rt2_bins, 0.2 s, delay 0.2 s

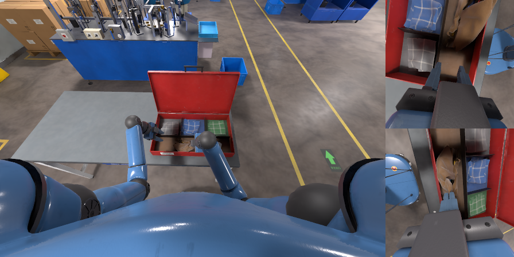R 417 -20 985, 34 17 -93, 94 4 35, 2. L 498 207 934, 13 -43 -90, -99 2 -15, 42. Base. Head 0 58. Camera 99 0 1671, 53 0 -85, 0 -100 0

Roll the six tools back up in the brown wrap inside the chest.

0 133 128 128 128 128 128 255 133 128 128 128 128 128 142 122 128 128 128 128
